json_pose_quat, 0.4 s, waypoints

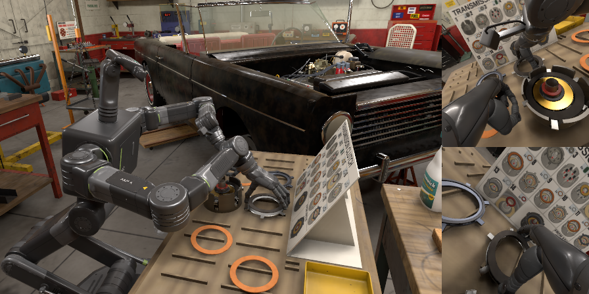R 624 -84 38, 1 -4 -100, 100 -4 1, 96, tips 15 -19 119, 21 112 121, 4 112 123, -13 106 121, -28 103 103. L 490 35 62, -6 -30 -95, -98 18 0, 0, tips 17 -40 106, 19 -50 107, 7 -44 68, -10 -41 60, -21 -41 55. Base. Camera 589 -1014 642, -11 91 -40, 99 11 -3
{"right": {"position": [0.624, -0.084, 0.038], "rotation": [0.016, 0.720, 0.694, -0.010], "gripper": 0.096, "thumb": [0.015, -0.019, 0.119], "index": [0.021, 0.112, 0.121], "middle": [0.004, 0.112, 0.123], "ring": [-0.013, 0.106, 0.121], "little": [-0.028, 0.103, 0.103]}, "left": {"position": [0.490, 0.035, 0.062], "rotation": [0.119, 0.634, -0.758, 0.098], "gripper": 0.000, "thumb": [0.017, -0.040, 0.106], "index": [0.019, -0.050, 0.107], "middle": [0.007, -0.044, 0.068], "ring": [-0.010, -0.041, 0.060], "little": [-0.021, -0.041, 0.055]}, "base": [0.000, 0.000, 0.000]}

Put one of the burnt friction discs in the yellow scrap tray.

{"right": {"position": [0.625, -0.086, 0.042], "thumb": [0.014, -0.014, 0.120], "index": [0.021, 0.106, 0.123], "middle": [0.004, 0.107, 0.123], "ring": [-0.012, 0.104, 0.122], "little": [-0.028, 0.103, 0.104]}, "left": {"thumb": [0.018, -0.042, 0.105], "index": [0.020, -0.048, 0.106], "middle": [0.007, -0.044, 0.069], "ring": [-0.010, -0.041, 0.061], "little": [-0.021, -0.040, 0.055]}}
